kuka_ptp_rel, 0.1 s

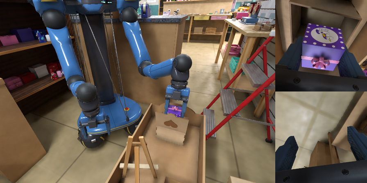R joints -11 23 91 0 -114 21, 552 -126 561, 0 0 -100, 17 98 0, 94. L joints 5 34 86 12 -108 -43, 649 220 638, 19 -18 -96, 68 73 0, 62. Torso joints 347. Camera 1034 -100 1046, -80 30 -52, 37 93 -3

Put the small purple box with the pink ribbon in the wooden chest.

L: PTP_REL {A1 0.00, A2 -0.27, A3 -0.43, A4 -0.04, A5 0.68, A6 -0.15}
L: GRIP(56.0)
